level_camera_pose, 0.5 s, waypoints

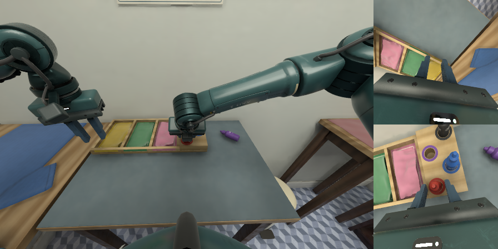R 1 321 359, 0 85 53, 100 0 1, 44. L -254 231 253, 0 99 10, -95 3 -30, 29. Base. Head 0 37. Camera 394, 0 60 80, 100 0 0
R500580340500585553600500501044 L436558313500599510405503470029 B500500500 E500500

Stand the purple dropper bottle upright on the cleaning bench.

R503565334499588548600500502044
